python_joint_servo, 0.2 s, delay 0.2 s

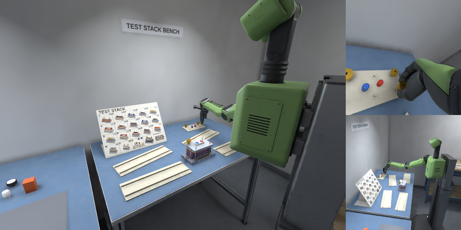R joints 48 34 41 -64 39, 618 -576 55, 0 0 -100, 51 -86 0, 20, tips 15 29 124, 24 63 126, 6 64 126, -10 43 56. Torso joints 700. Base. Camera -48 560 559, 63 -71 -32, -75 -67 1
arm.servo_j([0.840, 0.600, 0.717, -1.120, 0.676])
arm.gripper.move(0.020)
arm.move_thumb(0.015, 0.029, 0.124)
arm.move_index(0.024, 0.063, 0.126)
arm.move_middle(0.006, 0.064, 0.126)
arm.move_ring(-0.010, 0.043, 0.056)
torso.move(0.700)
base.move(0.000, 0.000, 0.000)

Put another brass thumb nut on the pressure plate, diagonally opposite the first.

arm.servo_j([0.840, 0.600, 0.719, -1.122, 0.676])
arm.gripper.move(0.005)
arm.move_thumb(0.017, 0.047, 0.119)
arm.move_index(0.022, 0.054, 0.124)
arm.move_middle(0.006, 0.056, 0.122)
arm.move_ring(-0.010, 0.042, 0.056)
base.move(-0.065, 0.001, -0.028)
